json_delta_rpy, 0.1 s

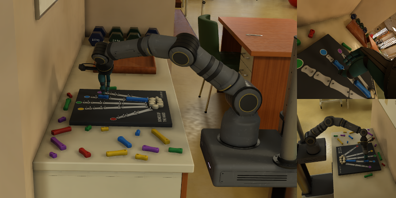R 538 -265 53, 0 -5 -100, -15 -99 5, 25, tips 13 20 104, 18 58 106, 4 58 105. Base. Camera 466 1422 658, -6 -93 -35, -100 5 4

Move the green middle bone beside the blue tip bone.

{"arm": {"position": {"x": -9.9, "y": 17.4, "z": 1.8}, "grip": 0.32}}
